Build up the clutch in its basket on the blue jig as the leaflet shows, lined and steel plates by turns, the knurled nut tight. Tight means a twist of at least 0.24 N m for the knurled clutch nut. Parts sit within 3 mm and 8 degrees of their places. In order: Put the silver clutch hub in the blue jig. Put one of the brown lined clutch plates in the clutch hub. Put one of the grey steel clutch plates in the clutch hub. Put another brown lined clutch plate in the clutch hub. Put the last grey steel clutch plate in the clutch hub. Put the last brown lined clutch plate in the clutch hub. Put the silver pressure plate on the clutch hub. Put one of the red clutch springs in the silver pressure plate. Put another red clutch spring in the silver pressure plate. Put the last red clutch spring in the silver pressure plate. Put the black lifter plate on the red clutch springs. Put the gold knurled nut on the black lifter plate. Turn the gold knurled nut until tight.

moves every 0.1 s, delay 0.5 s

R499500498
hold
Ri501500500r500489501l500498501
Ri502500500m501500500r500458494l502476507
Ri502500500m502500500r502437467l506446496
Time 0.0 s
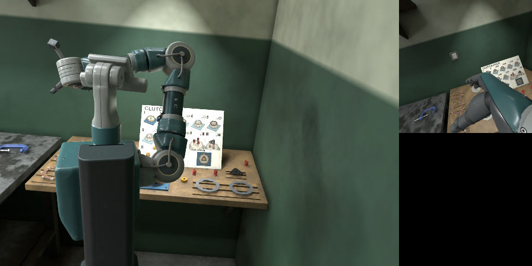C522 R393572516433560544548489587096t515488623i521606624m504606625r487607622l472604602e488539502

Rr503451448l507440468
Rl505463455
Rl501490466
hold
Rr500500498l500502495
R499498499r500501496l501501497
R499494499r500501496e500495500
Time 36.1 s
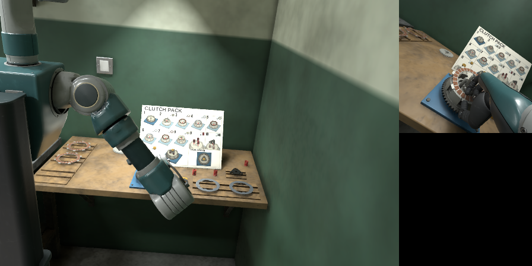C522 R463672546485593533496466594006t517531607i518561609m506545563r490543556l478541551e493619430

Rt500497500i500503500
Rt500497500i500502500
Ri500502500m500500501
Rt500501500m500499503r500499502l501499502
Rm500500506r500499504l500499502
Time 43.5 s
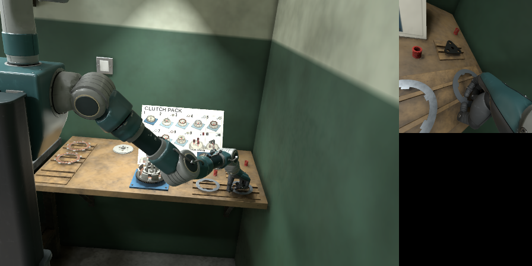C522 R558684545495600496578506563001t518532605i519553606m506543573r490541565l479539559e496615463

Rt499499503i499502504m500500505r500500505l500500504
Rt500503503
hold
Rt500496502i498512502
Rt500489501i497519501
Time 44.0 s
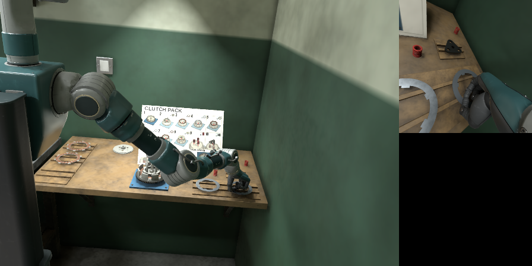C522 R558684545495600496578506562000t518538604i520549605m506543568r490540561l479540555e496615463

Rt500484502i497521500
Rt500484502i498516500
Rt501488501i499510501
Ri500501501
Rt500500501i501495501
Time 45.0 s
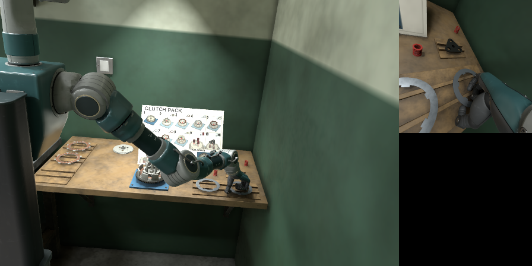C522 R558684544495600496578506562023t518520607i517572608m506543574r490540566l479539559e496615463

hold
Rt500501500i500496499
R499494497i501496498
R499484497
R499475497i501495497
R499472498500500500500i500499499
R499480499i499502501
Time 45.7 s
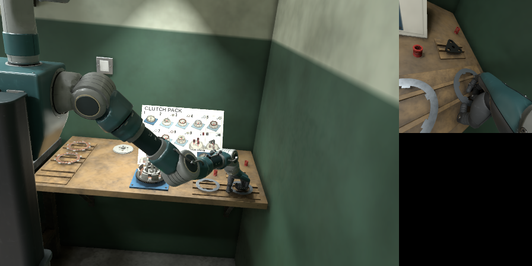C522 R558684545495600496578506563015t517526606i517569609m506543574r490540566l479539559e496615463

R499490500t500499500
hold
hold
hold
hold
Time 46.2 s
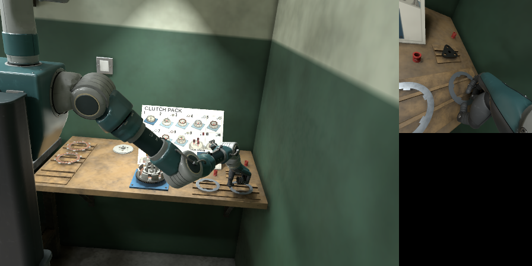C522 R558674544495600496578506563013t517527606i517566607m506543574r490540566l479539559e499613459

hold
R499498499
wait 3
R498507498
R497515498
R497519498
R498516499500500500500
R498514498
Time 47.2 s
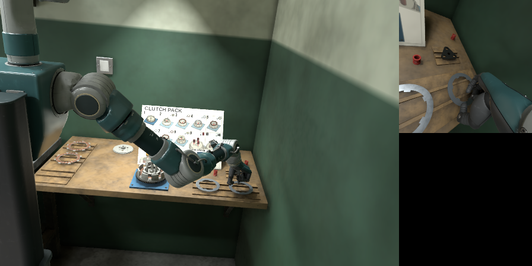C522 R558674544495600496578507563014t517526606i517567608m506543574r490540566l479539559e499613459

R498511498
R499506498
R498503498
hold
hold
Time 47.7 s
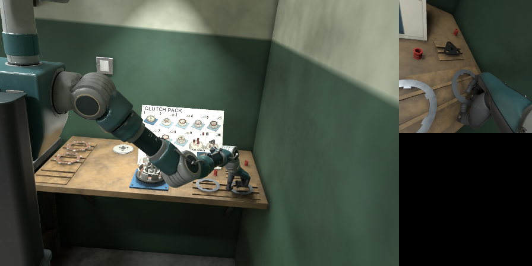C522 R557682544494600495578507562014t517526606i517567608m506543574r490540566l479539559e497615462

Rt500505500i500497501
hold
Ri500496501
Rt501500500i500496501
Rt500497500
Ri500496501
Ri500496501
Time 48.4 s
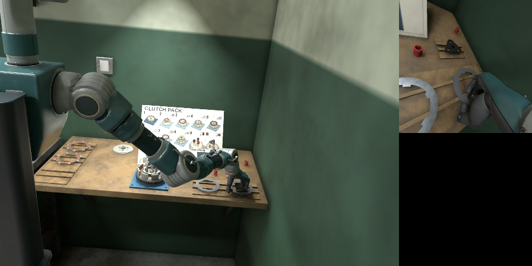C522 R557683544495600496578506563011t517528606i518566607m506543574r490540566l479539559e496615463

Ri500496501
Ri500496501
Ri500496501
Ri500496501
Ri500496501
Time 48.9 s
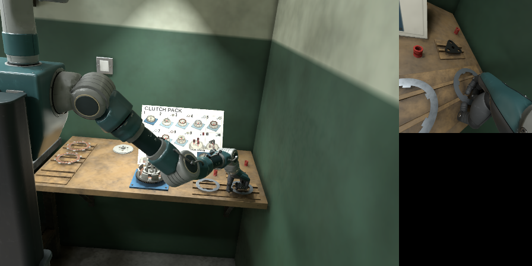C522 R557683544495600496578506563009t517528606i518561607m506543574r490540566l479539559e496615463

Ri500496500
Ri500496500
Ri500498500
Rt501505499i501497499m500500499r500500499
Rt501511496i501492495m500500497r500500497l500500498
Rt502515494i503488492
Rt501510496i502491495m500500497r500500497l501500497
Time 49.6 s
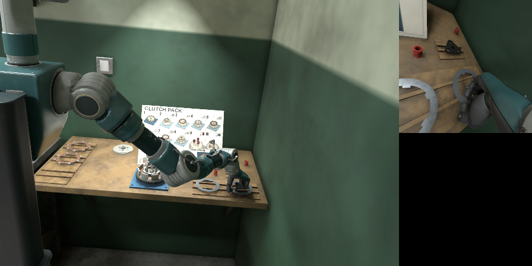C522 R557683544495600496578506563007t517528606i519555607m506543574r490540566l479539559e496615463

Rt501508497i501492497m500500497r500500497
Rt501509497i502490496m500500497r500500497l501500498
Rt501511495i502489494m500500497r500500497l500500498
Rt501513494m500500497r500500497l500500498
Rt502511495i502492495m500500499r500500499
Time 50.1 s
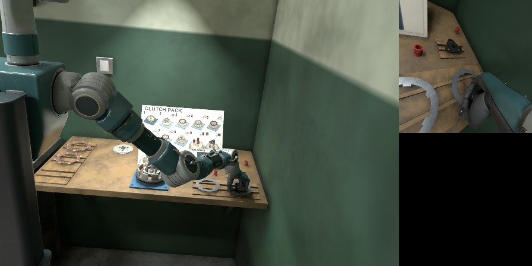C522 R557684544495600496578507563000t518537603i520549604m506543571r490540564l479539558e496615462

Rt501503499i500503499m500500502r500500502l500500502
Rt500495501i498515502m500501504r499501505l500500503
Rt499490502i497519502m500500504
Rt499488504i497516503r500500504l500500502
Rt500489504i498512503m500500502r500500502l500500502
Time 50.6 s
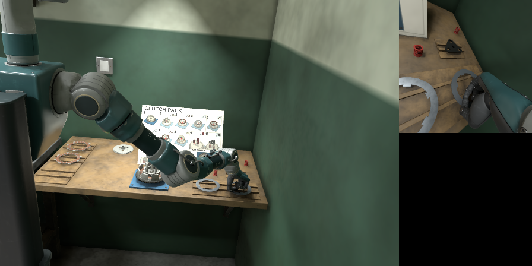C522 R557683544495600496578507563000t518537605i520548606m507543566r491540559l479539554e496615462

Rt500492501i499509502m500500503r500500502
Ri499507502r500500501l500500502
R499496498
R499486498t500499500i499504503
R500477498t500501500
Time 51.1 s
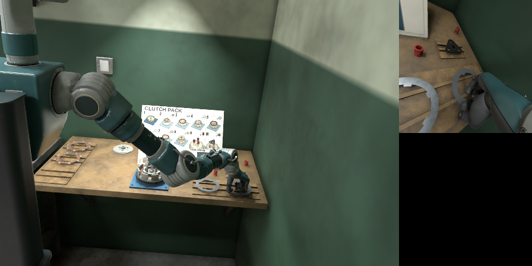C522 R557683544495600496578507563012t517527607i518566606m507543571r490541565l479539558e496615462

R500473498t500503500i500497500
R499479498500499500500t500504500i501495499
R498489499
hold
hold
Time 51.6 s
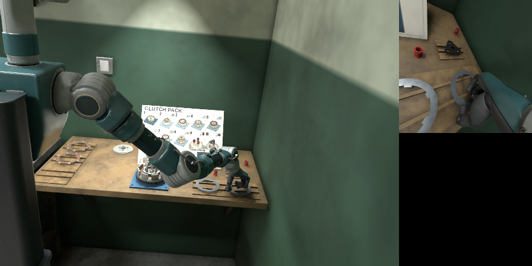C522 R557679544495600496578507563021t517522607i517573609m507543574r490541566l478539560e498614460

R499499499
R498503498
R496511497
R494517496
R494518497
R495516498
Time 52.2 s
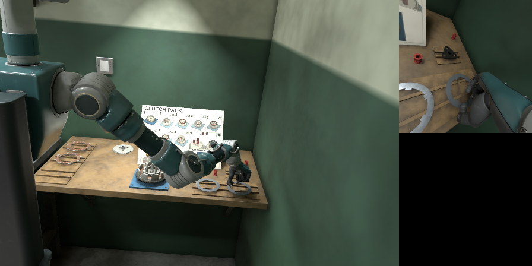C522 R557674544495600495577507563014t517526607i517568608m507543574r490541566l478539560e499613459

R497513499
R499509498
hold
Ri499501501
hold
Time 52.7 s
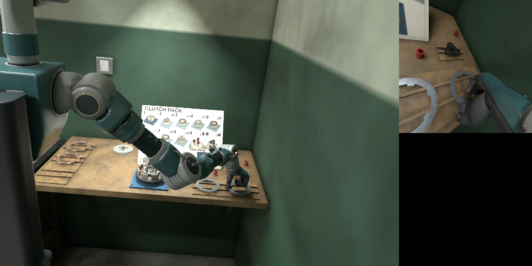C522 R555681543494600495577507563014t517526607i517568608m507543574r490541566l478539560e497615459

Ri499502502
Rt500503500i500497502
Rt500505500
Ri500496501
Rt500503499i500496501
Rt500502499i500496501
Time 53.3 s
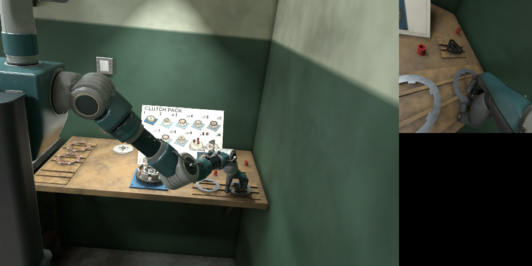C522 R556683543495600496577506563013t517527607i518566606m507543574r490541566l478539560e496616460

Rt500502499i500496501
Rt500502500i500496501
Rt500503500i500496501
Rt500502499i500498499
Rt501508496i501493496m500500498r500500497l501500498
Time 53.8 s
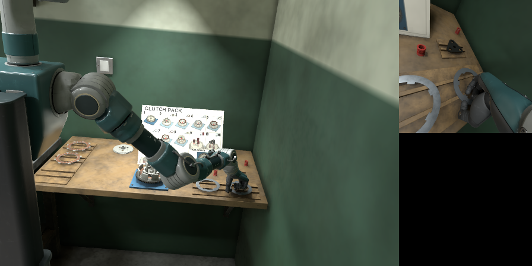C522 R556683543495600496577506563005t517532606i518561607m507543574r490541566l478539560e496616460

Rt502513493i503488493m500500497
Rt502514492i503486493m500500497r500500497l501500497
Rt501514492m500500497r500500497
Rt501515492m500500497r500500497l501500498
Rm500500497r500500497l500500498
Rt502515491m500500497r500500497l500500498
hold
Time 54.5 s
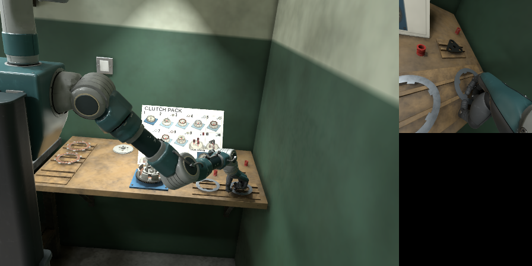C522 R556683543495600496577506563004t518533606i521560607m507543571r490540563l479539557e496616460

R496501499m500500497r500501497l500501498
R496496499
R497490498
R499482498t503516491m500501498r499501499l500501498
R500476498
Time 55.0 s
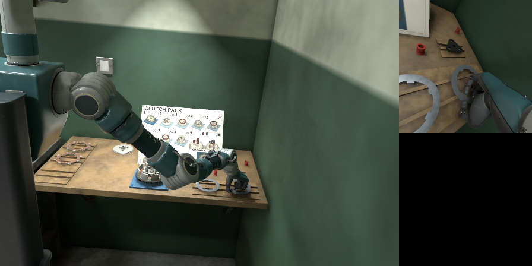C522 R556683543495600496577506563004t517533607i523560606m507543566r490540559l479539554e496616460

R499473499t503514492i499485491m500501499r500501499l500501499
R499475499
R499479499t501513493i501486492r500501499
R499486499t500509496i501492497
Rt498495503i499503504m499499511r500498510l501497509
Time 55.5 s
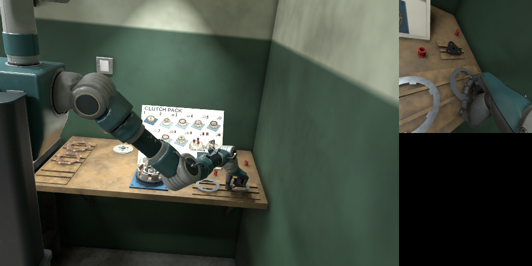C522 R555677543495600496577507563003t518534606i523561609m507544563r490542557l478541551e498615458

R499498499t498500503i498499503
R499499499t499502502m500500509
hold
Rt500494500i499508500m500500501
Rt500488500i498514499
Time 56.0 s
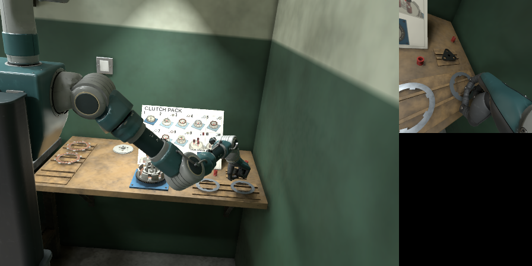C522 R555669543495600496577507563000t519541604i521552605m506544566r490542558l479540553e500613456

Rt500487500i498514500
Ri499508500
hold
hold
R500505501500504500500
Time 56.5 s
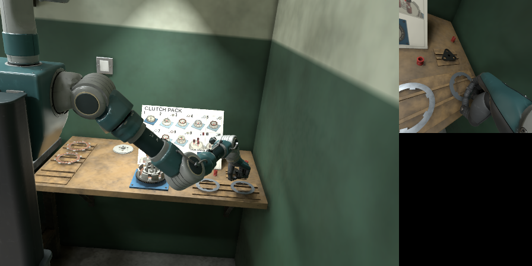C522 R555669543495600495577507563006t517532607i518563607m506544574r490540566l479539560e500613456

R502516505500509500500
R503524508500512500500
R504527509500513500500
R503524506501511499500
R501520502
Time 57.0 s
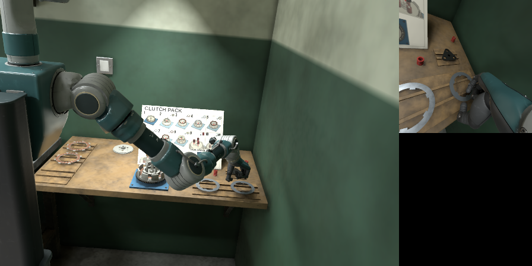C522 R556670543495600495578507562014t518527607i517568608m506543574r490540566l479539560e500613456

R500512499500502499500
R499505499
hold
Rt500499500
hold
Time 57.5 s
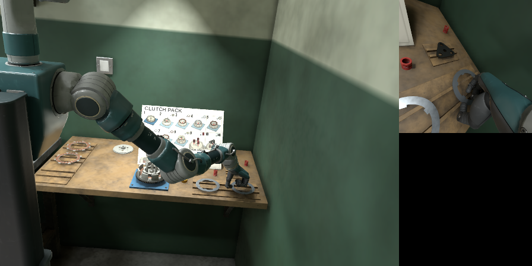C522 R558683547493600497588507546014t518527607i517568608m506543574r490540566l479539560e494615468

Rt500504500i500495500
hold
Rt501504501i501495500
R499500498i501495500
Rt501502501i501495500
Rt500502500i500495500
